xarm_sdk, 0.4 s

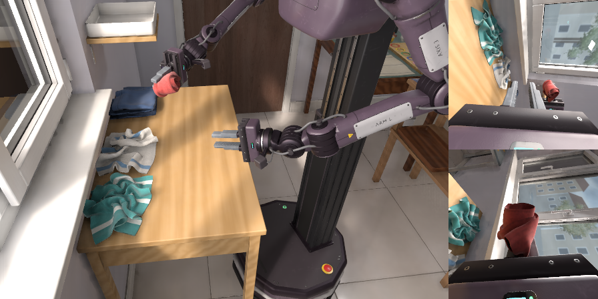R 488 -154 1097, 78 63 -9, 7 5 100, 10. L 377 65 1008, 75 -63 -21, 12 -19 98, 22. Base. Camera 633 753 1577, -29 -72 -64, -93 37 0
right.set_servo_cartesian([488.2, -154.2, 1096.8, 95.2, -0.3, 128.9])
right.set_gripper_position(77)
left.set_servo_cartesian([377.1, 65.1, 1008.1, 102.1, -3.8, 49.3])
left.set_gripper_position(173)
base.move(0.0, 0.0, 0.0)

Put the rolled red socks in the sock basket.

right.set_servo_cartesian([494.1, -180.1, 1121.6, 97.7, -0.6, 125.2])
right.set_gripper_position(42)
left.set_servo_cartesian([382.9, 70.4, 1017.4, 102.5, -20.1, 45.5])
left.set_gripper_position(211)
